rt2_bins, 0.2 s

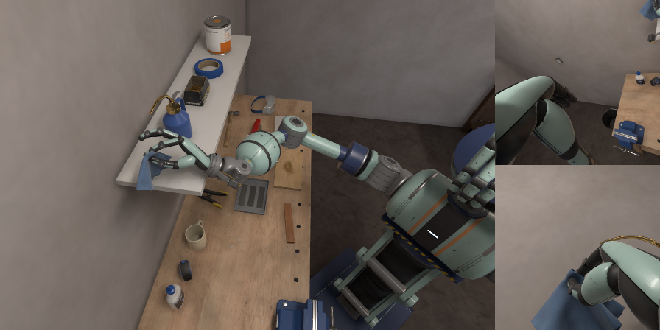R 714 -507 649, 98 -20 -1, -11 -60 79, 17, tips 26 54 117, 21 66 127, 4 106 125, -13 107 121. L 313 -32 790, 0 0 -100, -100 0 0, 96, tips 15 12 123, 21 -106 124, 4 -106 125, -13 -107 122. Camera 784 -28 1144, -38 -52 -76, -81 59 0

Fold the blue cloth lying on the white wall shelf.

0 121 134 120 121 124 128 249 128 128 128 128 128 128 128 128 128 128 128 128 128 128 128 128 128 128 0 128 128 128 128 128 128 128 128 128 128 128 128
